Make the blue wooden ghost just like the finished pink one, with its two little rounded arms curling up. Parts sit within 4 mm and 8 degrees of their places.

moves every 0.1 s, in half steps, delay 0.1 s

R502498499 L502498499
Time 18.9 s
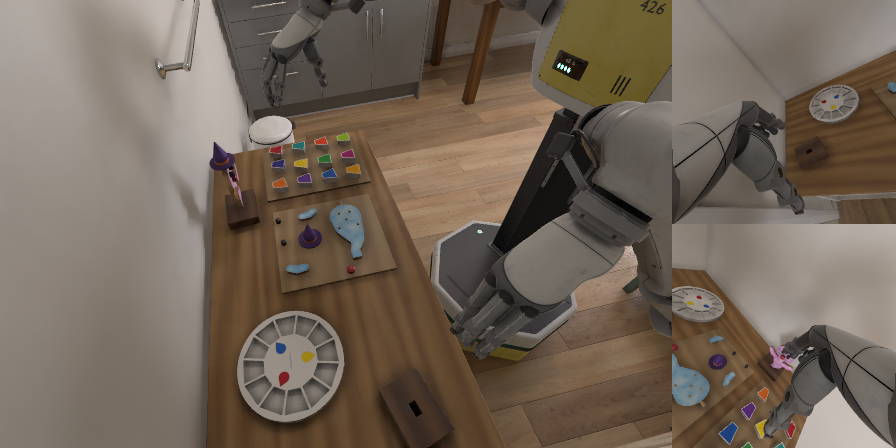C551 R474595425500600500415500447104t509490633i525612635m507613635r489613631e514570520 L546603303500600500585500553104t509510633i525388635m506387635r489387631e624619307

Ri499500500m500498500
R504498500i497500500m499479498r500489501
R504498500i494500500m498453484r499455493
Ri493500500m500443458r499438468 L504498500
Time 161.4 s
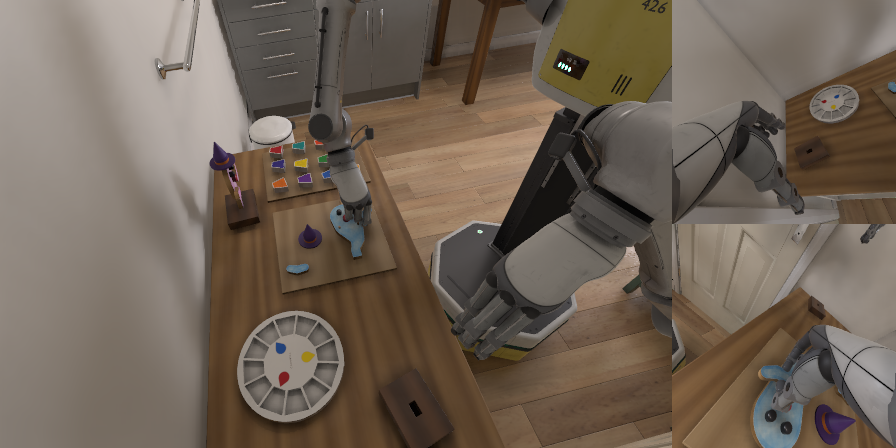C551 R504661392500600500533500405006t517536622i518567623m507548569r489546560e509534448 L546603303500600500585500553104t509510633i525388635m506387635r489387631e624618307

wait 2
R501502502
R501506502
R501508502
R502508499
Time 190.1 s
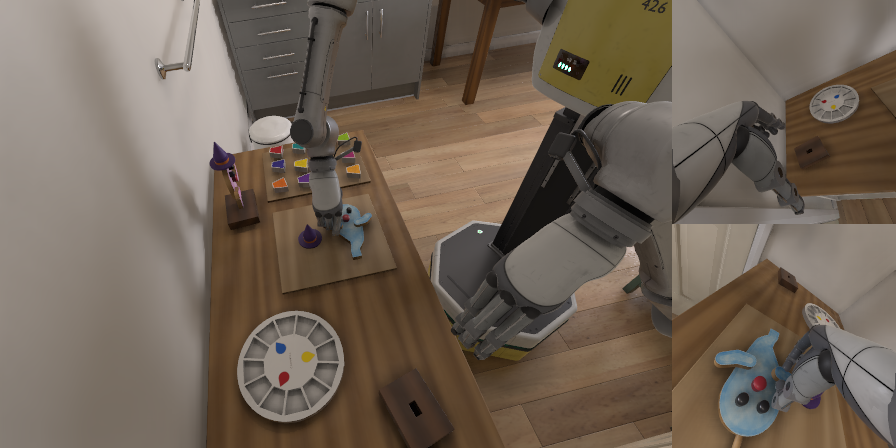C551 R488665389500600499506500400006t517536623i518567624m507549568r489546560e507540449 L546603303500600500585500553104t509510633i525388635m506387635r489387631e624618307

R503504501t500508498
R501502502t500508497
R501502502t500508497
R501502504t500507497
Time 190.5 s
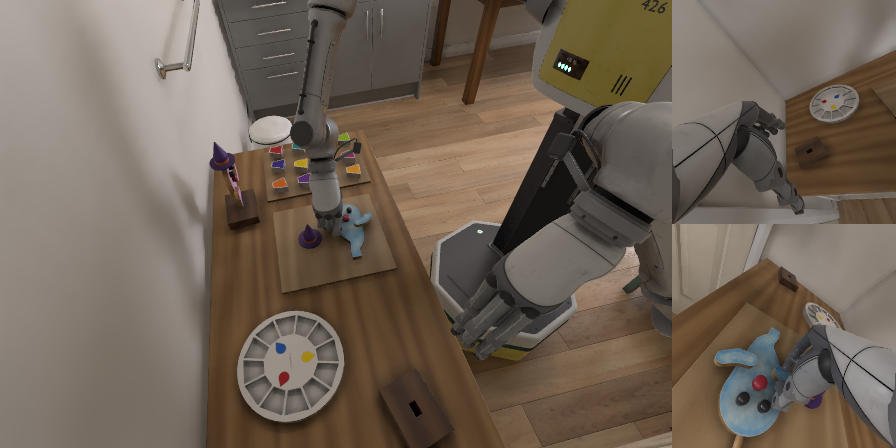C551 R488666389500600499506500400006t517536623i518567624m507549568r489546560e507541448 L546603303500600500585500553104t509510633i525388635m506387635r489387631e624618307

R503498501t499507498
Rt499508498
Rt499508498
Rt499508497
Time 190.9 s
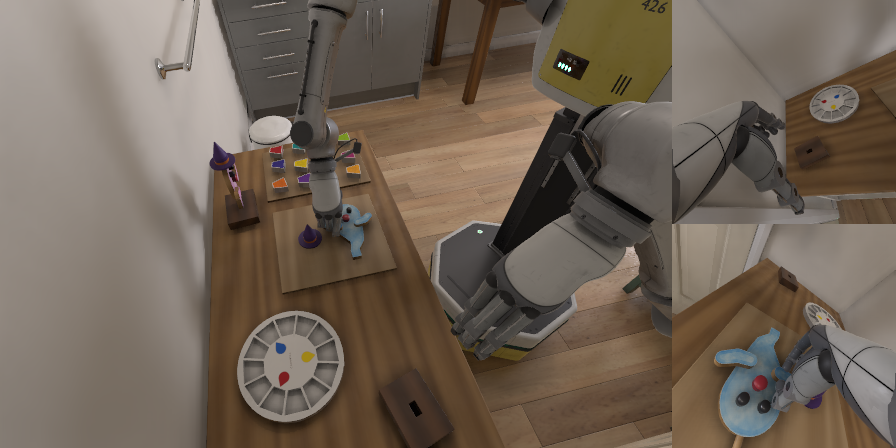C551 R488666389500600499506499400006t517536623i518567624m507549568r489546560e507541449 L546603303500600500585500553104t509510633i525388635m506387635r489387631e624618307

Rt499508497
Rt499508497
Rt499508498
R501500502t499508498
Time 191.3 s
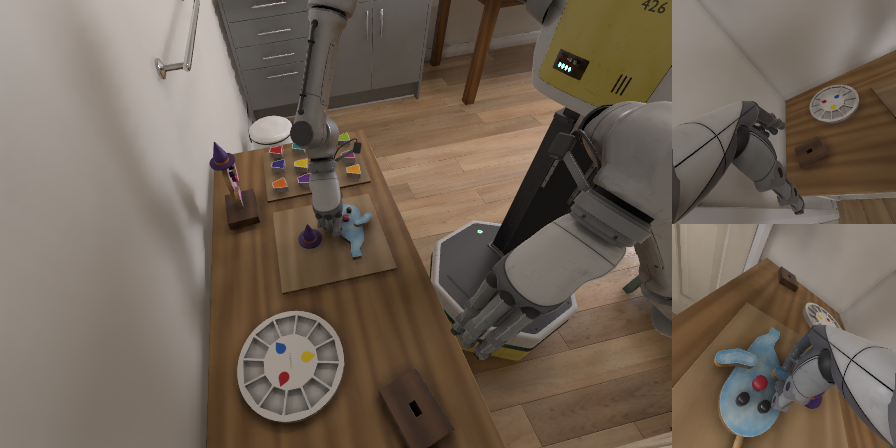C551 R488666389500600500506500400006t517536622i518567624m507549568r489546560e507541449 L546603303500600500585500553104t509510633i525388635m506387635r489387631e624618307

R503502503t499508498
R503504503t499508497
Rt499508497
Rt499508497
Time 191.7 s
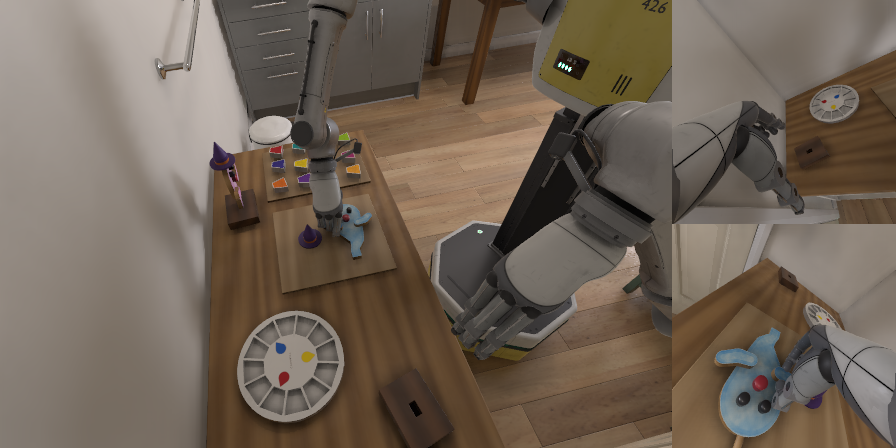C551 R488666389500600499506499400006t517536622i518567623m507549568r489546560e507541449 L546603303500600500585500553104t509510633i525388635m506387635r489387631e624618307

Rt499508498
Rt499508498
R503504503t499508498
Rt499508498
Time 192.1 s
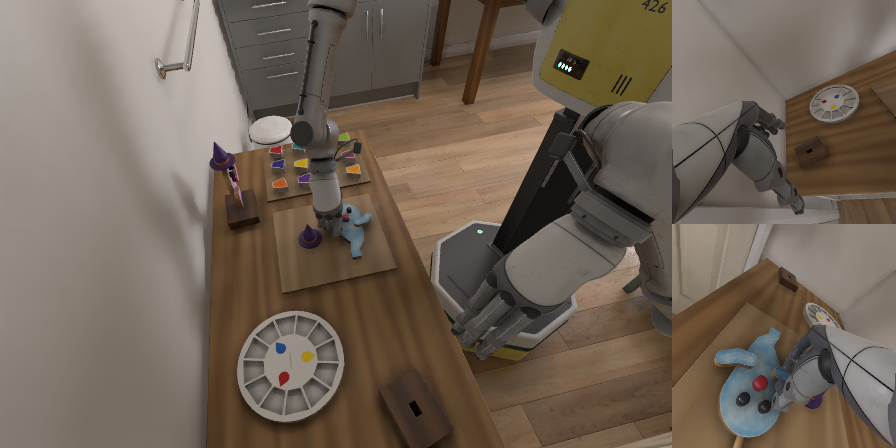C551 R488666389500600499506499400006t517536622i518567623m507549568r489546560e507541449 L546603303500600500585500553104t509510633i525388635m506387635r489387631e624618307

Rt499508498
R503502503t499508498
Rt499508498
Rt499508497
Rt499508497
Rt499508497
Rt499508498
Rt499508498
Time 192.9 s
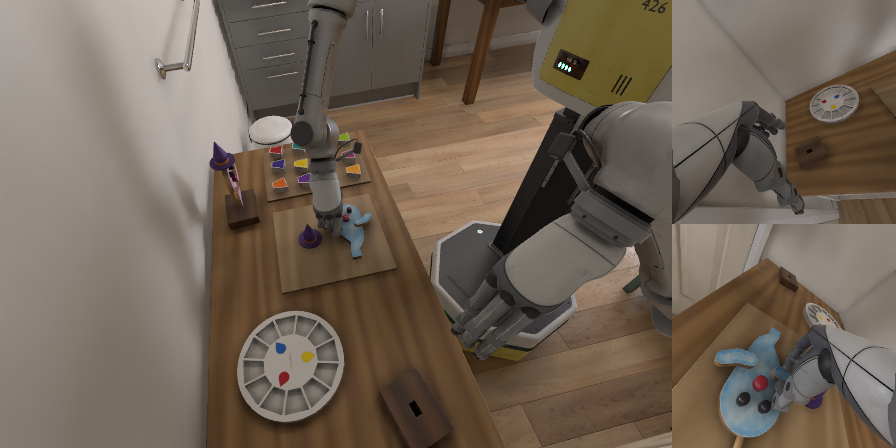C551 R488666389500600499506499400006t517536622i518567623m507549568r489546560e507541449 L546603303500600500585500553104t509510633i525388635m506387635r489387631e624618307

R503504503501500502500t499508498
R505504502500500506500t499508497
R505506502499500509500t499508498
R505506502500500511500t499508498i501493498
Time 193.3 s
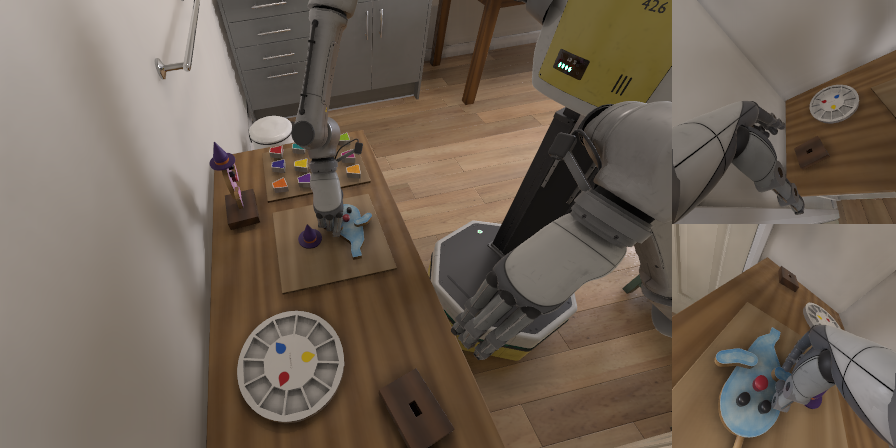C551 R489666389498600499506499400006t517536622i518567623m507549568r489546560e507541449 L546603303500600500585500553104t509510633i525388635m506387635r489387631e624618307

R505504502500500511500t499508498
R505506502501500508500t499508498
R505506502501500508500t499508498
R505506502500500511500t499508498
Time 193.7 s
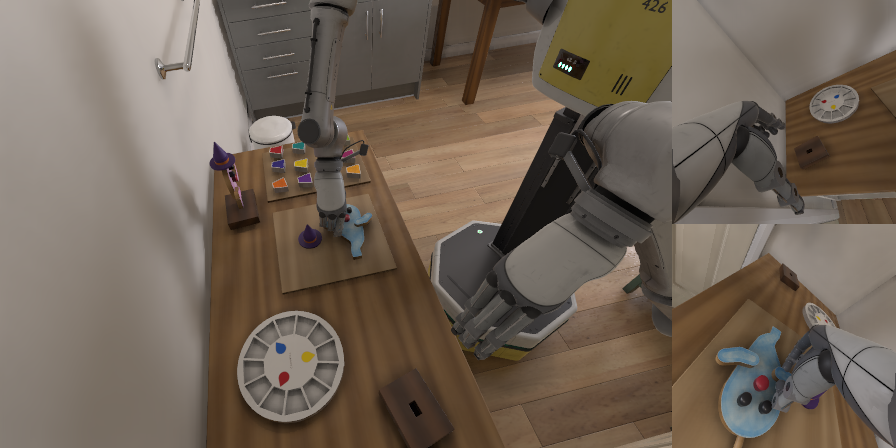C551 R489666389491600499506499400006t517536622i518567623m507549568r489546560e506541452 L546603303500600500585500553104t509510633i525388635m506387635r489387631e624618307

Rt499508497
Rt499508497
R503504503t499508497
Rt499508498
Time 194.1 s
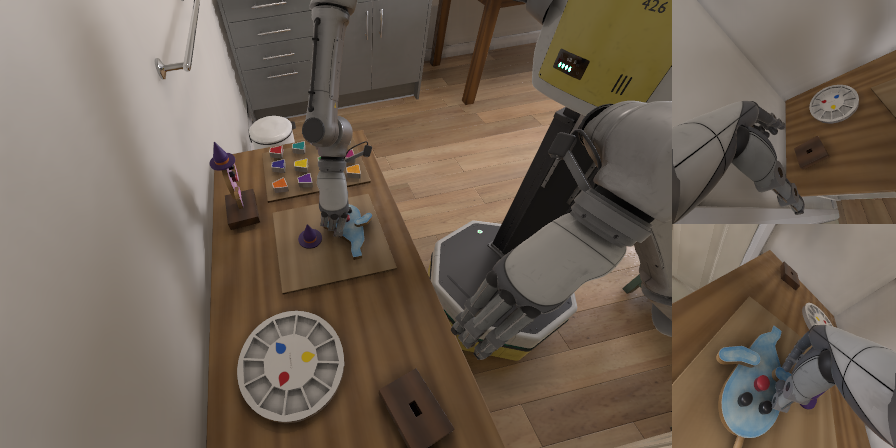C551 R489666389486599499505499400006t517535622i518567623m507549568r489546560e506542454 L546603303500600500585500553104t509510633i525388635m506387635r489387631e624618307

R503506503t499508498
Rt499508498
Rt499508498
Rt499508498
Rt499508498
Rt499508498
Rt499509497
Rt500511496i502491497
R503508503t500512496
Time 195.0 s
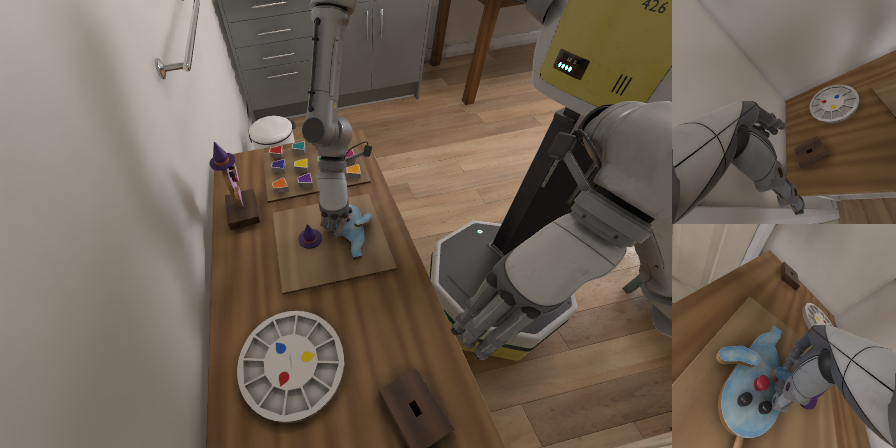C551 R489666389486599499505499400006t517535622i518567623m507549568r489546560e506542455 L546603303500600500585500553104t509510633i525388635m506387635r489387631e624618307

R503510503t500511496
Rt500511497
Rt500511497
Rt500511497
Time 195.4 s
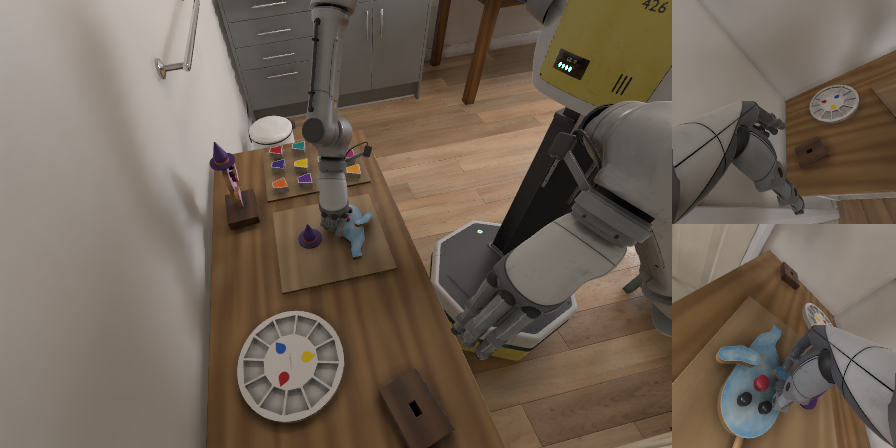C551 R489667389486599498505499400006t517536622i519566622m507549568r489546560e506542455 L546603303500600500585500553104t509510633i525388635m506387635r489387631e624618307

R503510503t500511497
Rt500511497
Rt500511497
Rt500511497
Rt500511497
Rt500511497i501492498
Rt500511497
Rt500511497
Rt500510497
Rt500505499i500497499
R504506505t500499500i500500501
R504504505i500501500
R503500503t500499500
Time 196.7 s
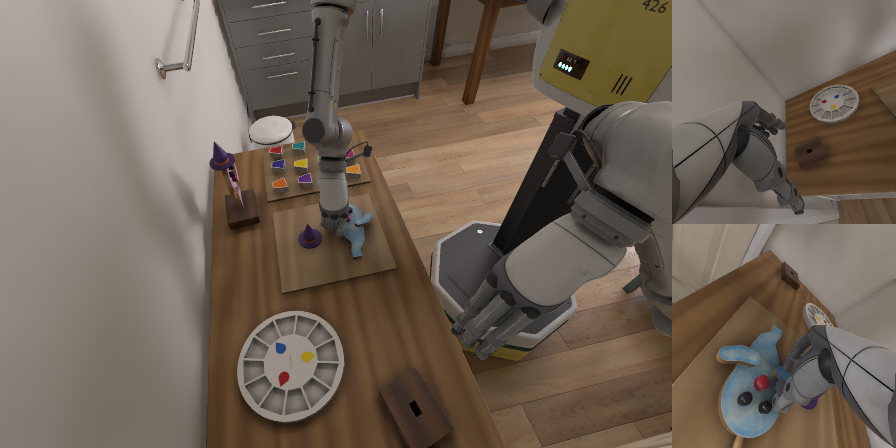C551 R489667389486599499506499400007t517534622i519567622m507549568r489546560e506542455 L546603303500600500585500553104t509510633i525388635m506387635r489387631e624618307

R503496503t500499500i500501500
R501494504t500498500i500502500
R501488502500500496500t500498500i500502500
R500484500501500491500
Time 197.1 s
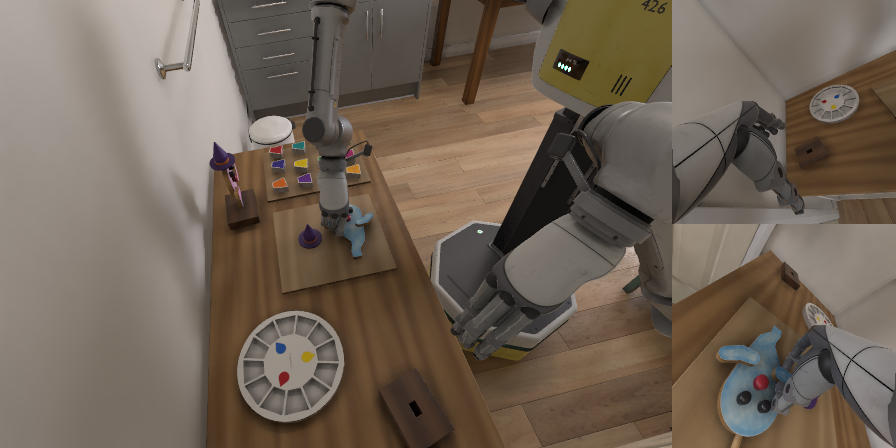C551 R489666389487599499505500400010t517533622i519569622m507549568r489546560e506541455 L546603303500600500585500553104t509510633i525388635m506387635r489387631e624618307

R502482499502498489500t500499500m500499503r500499503
R505484502501498487500i500501501m500499506r500498506
R507484502501500487500t500499500i499501501m500500506r500497507
R506488504502502489500m500500507r500499506
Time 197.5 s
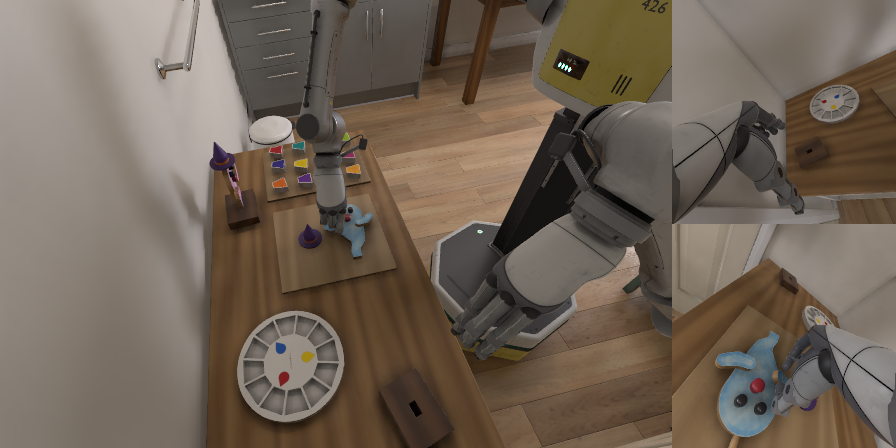C551 R490663389495600500506500400012t517531622i519570623m507548572r489545565e508537451 L546603303500600500585500553104t509510633i525388635m506387635r489387631e624618307

R505492502m500499506r500499505
R504496500501500497500m500499505r500500503
Rm500500502
Rm500500501r500500501
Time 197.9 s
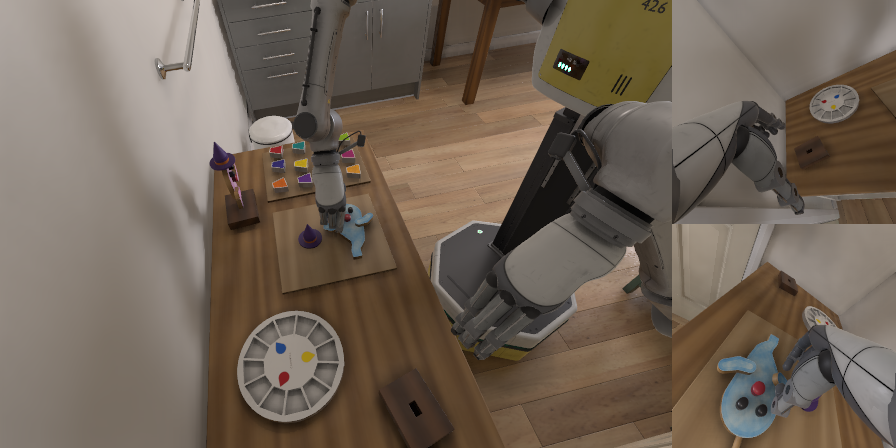C551 R491662389500600501506501400012t516531622i518571623m507547579r489543571e509536448 L546603303500600500585500553104t509510633i525388635m506387635r489387631e624618307

Rm500500501
Rt500503500i500496500
Rt501504500
R503498501498500501500i501495500
R502498499498502501500t501504500i501495500
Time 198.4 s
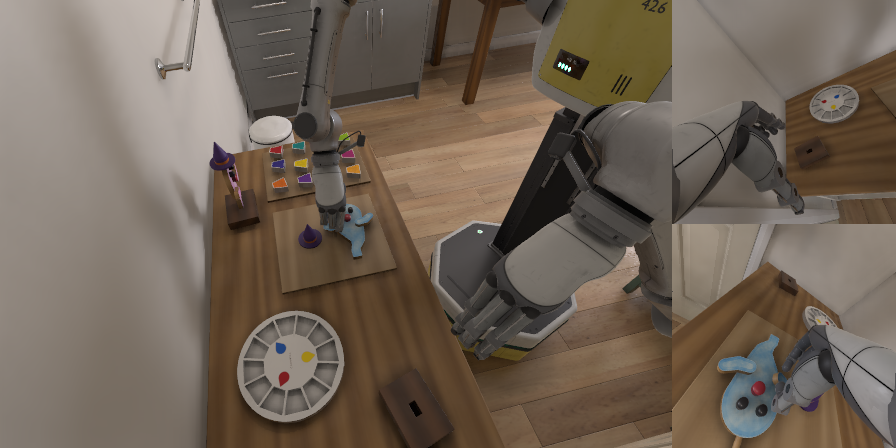C551 R491662389500600501506501400008t517534622i518568624m507547580r489543571e509536448 L546603303500600500585500553104t509510633i525388635m506387635r489387631e624618307

R502498499t501504501i501495500
Ri500495500
Rt501504500i500495500
Rt501505500i500495500
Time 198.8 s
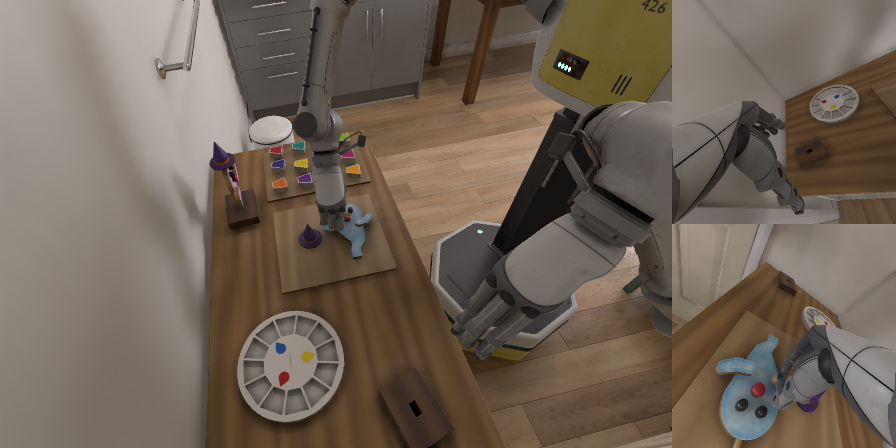C551 R491662389499600500505500400000t518538622i519562624m507547580r489543571e508536449 L546603303500600500585500553104t509510633i525388635m506387635r489387631e624618307

Rt501505500i501495500
Rt501505500i501495500
Rt500501500i500499500
Rt500504499i500496498m500500499r500500499
Rt501508497i501492496m500500496r500500497
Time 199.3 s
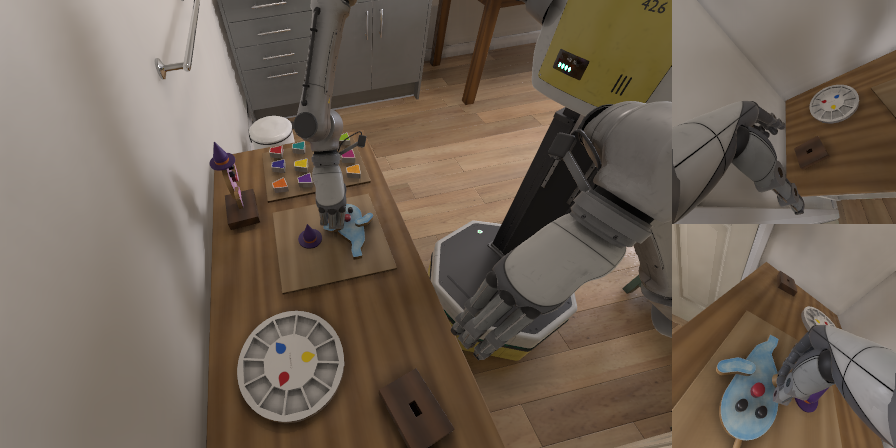C551 R491662389499600500505500400000t518543623i520557624m507547580r489543571e508536449 L546603303500600500585500553104t509510633i525388635m506387635r489387631e624618307

Rt501509496i502491495r500500497
Rt501508497m500500497r500500497
Rt501508497m500500497r500500497
Rt501508497m500500497r500500497
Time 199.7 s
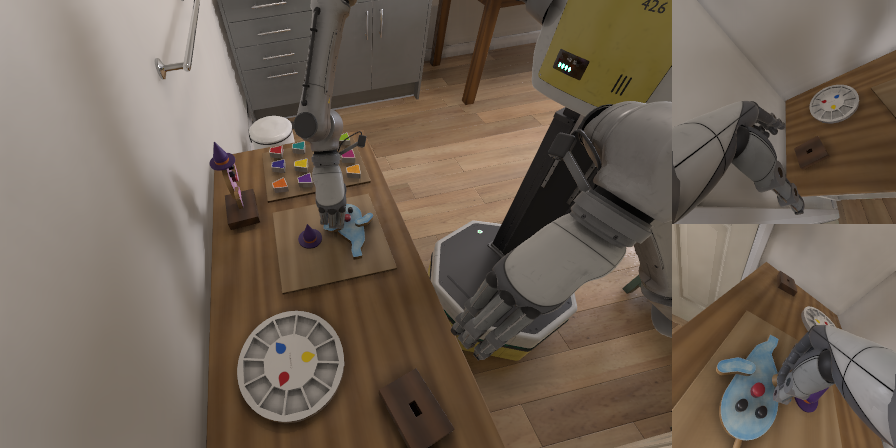C551 R491662389499600500505500400000t519544622i520555624m507547576r489543568e508536449 L546603303500600500585500553104t509510633i525388635m506387635r489387631e624618307

R503498501499500498500t501508497m500500497r500500497
Rt501508497m500500497r500501497
R500500500t501508497m500500497r500501497
R500500500500502500500t501508497m500500497r500501497
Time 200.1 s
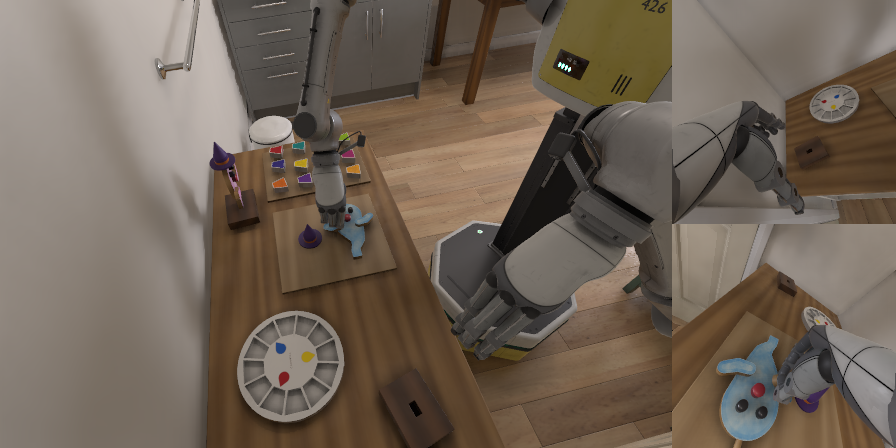C551 R491661389500600500505500400000t519544622i520555624m507547572r489544563e508536449 L546603303500600500585500553104t509510633i525388635m506387635r489387631e624618307

R503502501t501508497m500501497r500501498
R503502501t501508497
Rt501508497m500501498r499502499
R503500501498500501500t501508497
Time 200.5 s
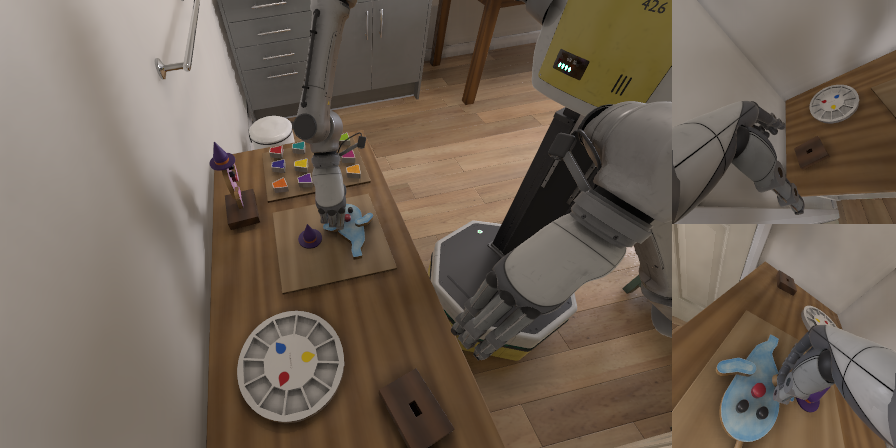C551 R491662389500600500504500400000t519544622i520555624m507548568r489545561e508537449 L546603303500600500585500553104t509510633i525388635m506387635r489387631e624618307

R505502502t501508497
Rt501508497
R505502502t501508497
R505502502t501508497
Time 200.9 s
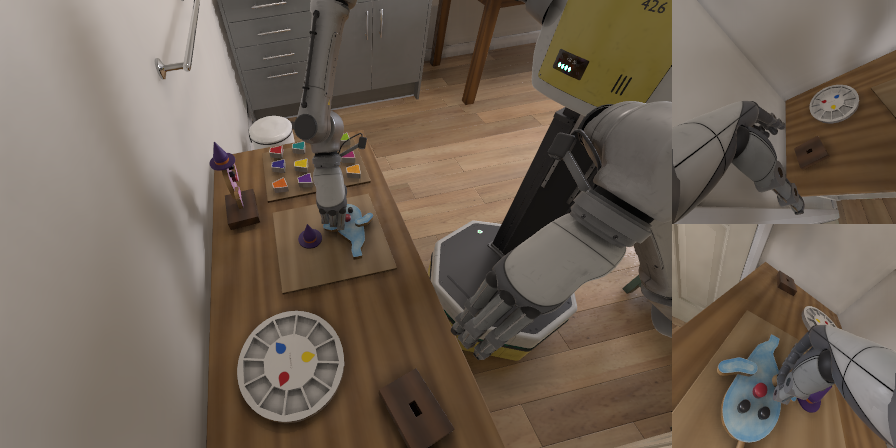C551 R491663389500600499504499400000t519544622i520555624m507549567r488547560e508537450 L546603303500600500585500553104t509510633i525388635m506387635r489387631e624618307

R505502502t501508497
Rt501508497
R503500503t501508497
Rt501508497
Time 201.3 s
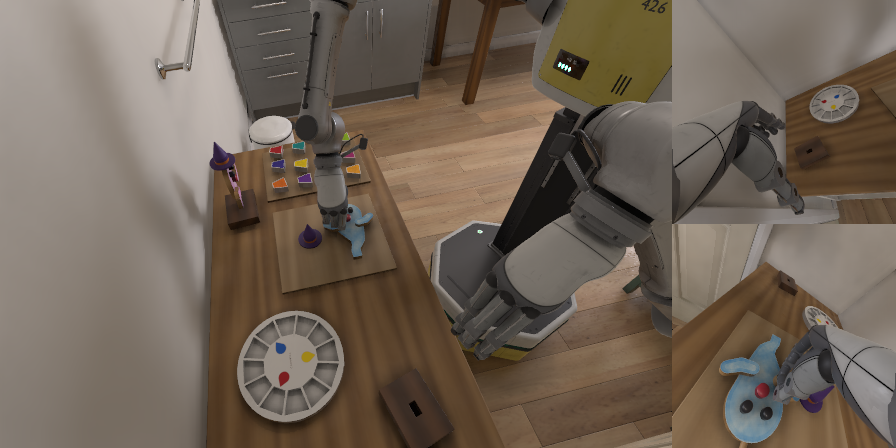C551 R492663389500600499504499400000t519544622i520555624m507549567r488547560e508538450 L546603303500600500585500553104t509510633i525388635m506387635r489387631e624618307

R501500504t501508497
Rt501508497
Rt501508497
Rt501508497
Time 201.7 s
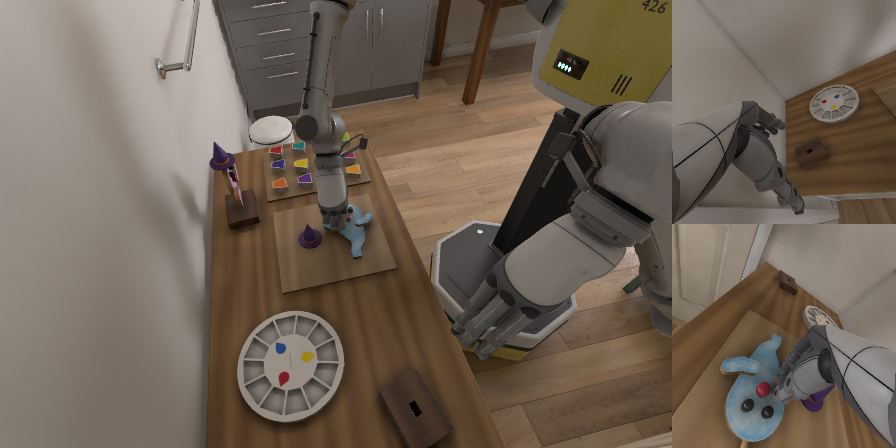C551 R492664389500600499504499400000t519544622i520555624m507549567r488547560e508538450 L546603303500600500585500553104t509510633i525388635m506387635r489387631e624618307

Rt501508497
R503502501t501508497
R503506501t501508497
R503508501t501508497
R503510501t501508497
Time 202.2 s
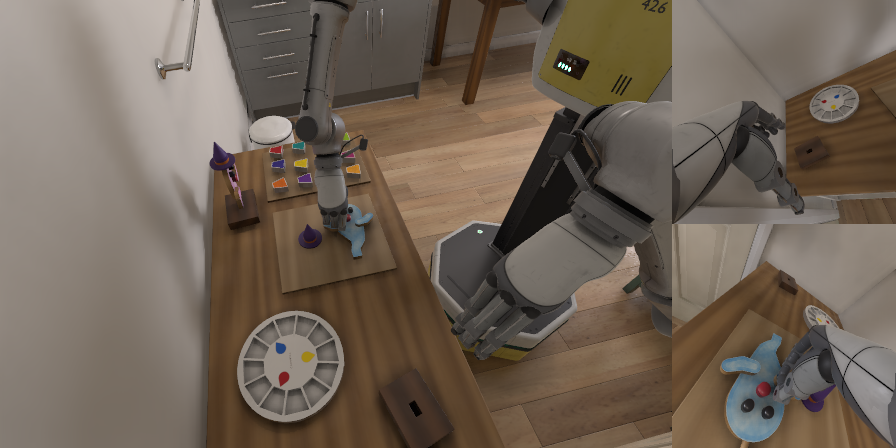C551 R492664389500600499504499400000t519544622i520555623m507549567r488547560e507539450 L546603303500600500585500553104t509510633i525388635m506387635r489387631e624618307

Rt501508497i501493497
R505508502t501508497
Rt501508497
Rt501508497
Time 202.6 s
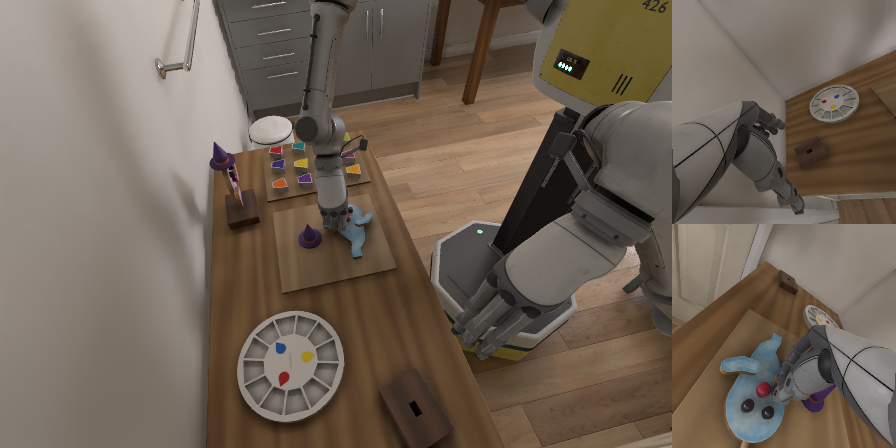C551 R492664389500600499504499400000t519544622i520555622m507549567r488547560e507539450 L546603303500600500585500553104t509510633i525388635m506387635r489387631e624618307

Rt501508498
Rt501508498
Rt501508498
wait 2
R503502503500502500500
R503494503502506499500
R503480503502512499500t501508497
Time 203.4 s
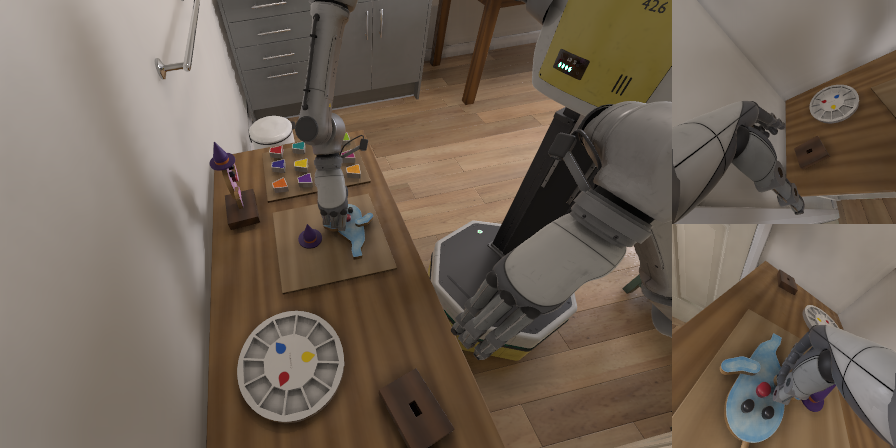C551 R492664389500600499503499400000t519544622i520555623m507549567r488547560e507539450 L546603303500600500585500553104t509510633i525388635m506387635r489387631e624618307

R503464501500516500500t501508497
R501454502501518502500t501508497
R501452504501520502500t501508497
R499460509500522500500t501508497
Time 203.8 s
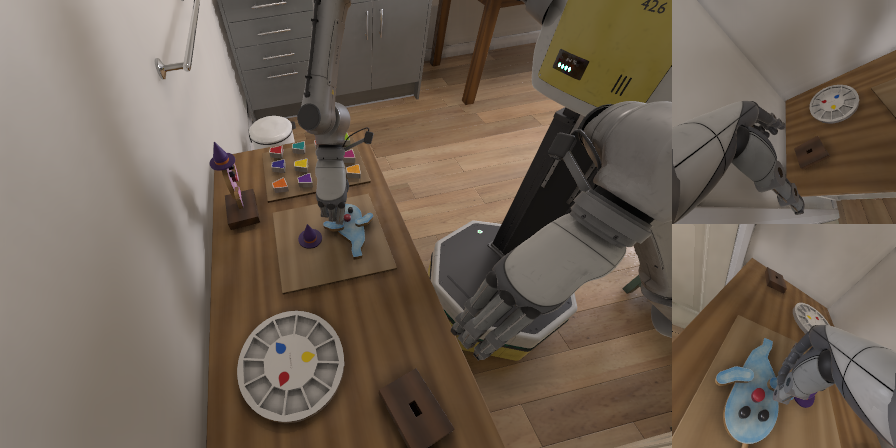C551 R492657389500600500491500400000t519545622i520556624m507549567r488547560e509533452 L546603303500600500585500553104t509510633i525388635m506387635r489387631e624618307

R495472515500524500500t501508497
R493482520502524499500t501508497
R491488523502524499500t501508497
R491492523500522500500t501508497 L497502510e501498497
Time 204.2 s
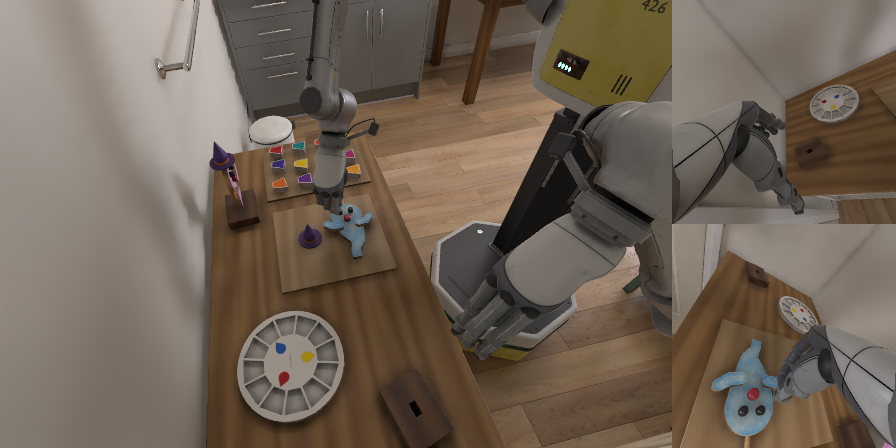C551 R490652393500600501474501404000t519545622i520556624m507549567r488547560e509527456 L546603303500600500585500553104t509510633i525388635m506387635r489387631e624618307

R490492523500522500500t501508497 L493506520500502500500e504494494
R490492525500522500500t501508497 L486512535500504500500e508488486
R492492524500524500500t501508497 L480520548500506500500e509480479
R492492524500524500500t501508497 L473526559500506500500e505476479
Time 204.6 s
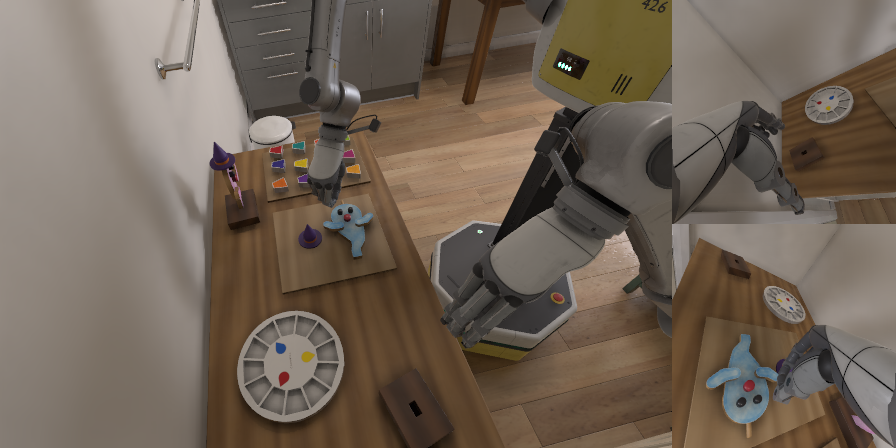C551 R488650397500600500458501409000t519545622i520556624m507549567r488547560e508526464 L543606308501600500586499551104t509510633i525388635m506387635r489387631e625617305

R491490521501522502500t501508497 L468530563501508502500e497474482
R490490519501522502500t501508497 L465534567501508502500e492474486
R493492520500524500500t501508497 L465534571501508502500e484474491
R492492524500524500500t501508497 L464532574503508501500
